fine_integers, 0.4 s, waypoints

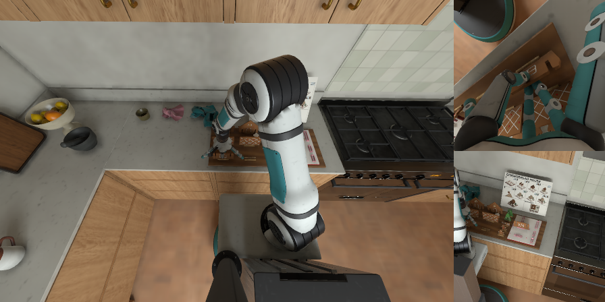R 458 218 77, 0 0 -100, 100 0 0, 5, tips 0 -12 147, 113 -37 129, 6 7 150, -7 7 147, -113 -37 129. Camera 10 190 850, 51 1 -86, 1 -100 0
45769,21772,7704,22228,22157,48,482,0,-1226,14713,11265,-3656,12928,599,666,15032,-671,744,14710,-11270,-3655,12924

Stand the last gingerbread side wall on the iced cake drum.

45797,19846,12556,22229,22155,44,1098,0,1178,13049,10278,-3360,13755,-798,-1078,13096,906,-1288,13115,-10279,-3357,13755
